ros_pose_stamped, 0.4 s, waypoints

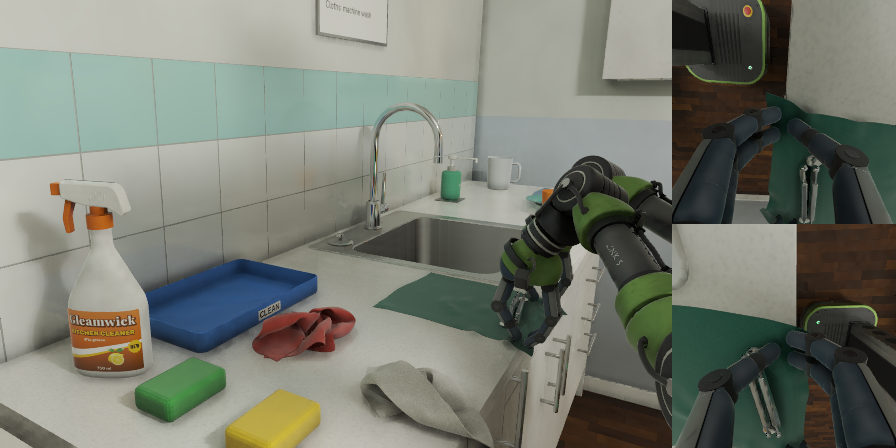R 368 -317 17, 0 -1 -100, -100 -6 0, 6, tips 0 -12 145, 12 11 146, -12 10 146. L 353 -125 17, 0 -1 -100, 100 -3 0, 6, tips 0 12 146, 12 -11 147, -12 -10 147. Base. Camera 186 687 381, 52 -82 -24, -84 -54 1
right_pose: {position: {x: 0.3684, y: -0.3175, z: 0.0168}, orientation: {x: 0.729, y: -0.684, z: 0.003, w: 0.002}}
right_gripper: {position: 0.0059}
right_thumb: {thumb_x: 0.0000, thumb_y: -0.0124, thumb_z: 0.1452}
right_index: {index_x: 0.0115, index_y: 0.0107, index_z: 0.1463}
right_middle: {middle_x: -0.0115, middle_y: 0.0104, middle_z: 0.1463}
left_pose: {position: {x: 0.3527, y: -0.1252, z: 0.0174}, orientation: {x: 0.717, y: 0.698, z: -0.003, w: 0.001}}
left_gripper: {position: 0.0056}
left_thumb: {thumb_x: 0.0000, thumb_y: 0.0119, thumb_z: 0.1455}
left_index: {index_x: 0.0115, index_y: -0.0112, index_z: 0.1471}
left_middle: {middle_x: -0.0115, middle_y: -0.0104, middle_z: 0.1467}
base: {forward: 0.0000, left: 0.0000, turn_left: 0.000}

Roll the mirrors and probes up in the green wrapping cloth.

right_pose: {position: {x: 0.3679, y: -0.3179, z: 0.0265}, orientation: {x: 0.729, y: -0.684, z: -0.004, w: -0.001}}
right_gripper: {position: 0.0086}
right_thumb: {thumb_x: 0.0000, thumb_y: -0.0129, thumb_z: 0.1454}
right_index: {index_x: 0.0115, index_y: 0.0141, index_z: 0.1474}
right_middle: {middle_x: -0.0115, middle_y: 0.0114, middle_z: 0.1468}
left_pose: {position: {x: 0.3525, y: -0.1240, z: 0.0271}, orientation: {x: 0.716, y: 0.698, z: -0.003, w: -0.001}}
left_gripper: {position: 0.0055}
left_thumb: {thumb_x: 0.0000, thumb_y: 0.0119, thumb_z: 0.1461}
left_index: {index_x: 0.0115, index_y: -0.0111, index_z: 0.1464}
left_middle: {middle_x: -0.0115, middle_y: -0.0103, middle_z: 0.1468}
base: {forward: 0.0000, left: -0.0002, turn_left: 0.000}
